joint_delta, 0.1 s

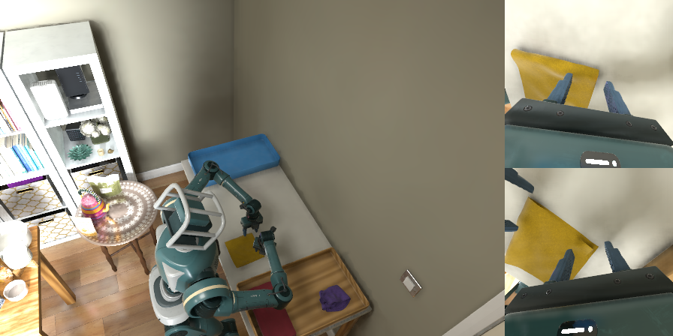R joints 72 11 -91 92 -109 75 29, 417 64 802, 5 19 -98, 80 -60 -7, 57. L joints 79 51 -99 110 -97 75 155, 398 198 803, -7 -7 -100, 99 8 -7, 60. Torso joints 354. Base. Camera -37 -758 2451, 27 62 -73, 93 -36 4

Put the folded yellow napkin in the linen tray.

R500499498503489503527500 L500498499500499503503500 B500500500
